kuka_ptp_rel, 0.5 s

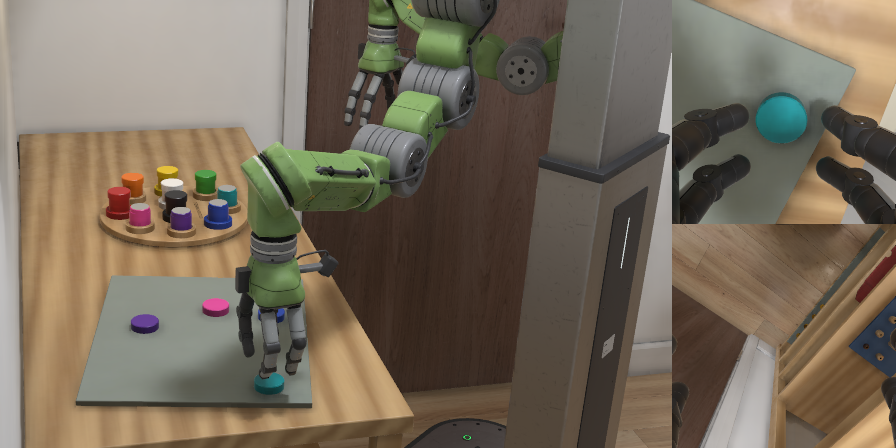R joints -17 -36 90 64 105 165 32, 410 -97 140, 0 0 -100, 0 100 0, 126, tips 18 -74 147, 18 74 147, -18 74 147, -18 -74 147. L joints 96 11 44 53 128 137 3, 30 688 58, 0 0 -100, -87 49 0, 44, tips 19 30 146, 18 -30 147, -18 -30 146, -18 30 146. Torso joints 679. Base. Camera -798 1706 802, 54 -75 -39, -80 -60 5

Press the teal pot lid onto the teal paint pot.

L: PTP_REL {A1 -0.34, A2 0.36, A3 -4.63, A4 1.27, A5 3.72, A6 -5.38, A7 4.06}
L: GRIP(33.0)
L: SET_thumb({thumb_x -0.3, thumb_y -6.7, thumb_z -0.9})
L: SET_index({index_x 0.0, index_y 9.5, index_z -2.6})
L: SET_middle({middle_x 0.0, middle_y 7.9, middle_z -1.4})
L: SET_ring({ring_x 0.0, ring_y -7.9, ring_z -1.4})
